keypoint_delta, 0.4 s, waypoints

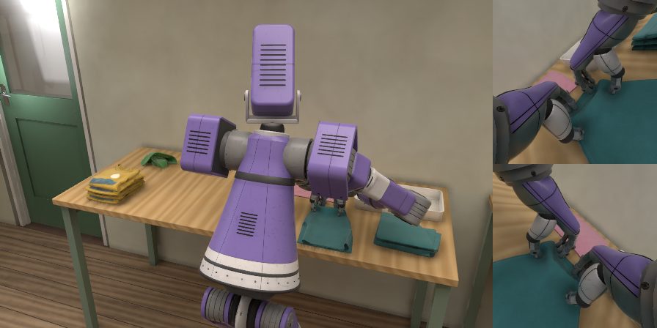R 365 861 1507, -5 100 2, 0 -2 100, 36, tips 16 26 123, 21 75 125, 4 79 124, -13 79 122. L 285 862 1541, 6 100 -2, -70 3 -71, 38, tips 16 -26 123, 21 -78 125, 4 -80 125, -13 -79 122. Base. Camera 879, -1 39 92, 100 1 0

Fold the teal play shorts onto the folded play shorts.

R501502500500500503501501494t499496501i500498500m500496501r500495500 L499505500500499501494501495t500505501i499503500m500504500r500504500 B500500500
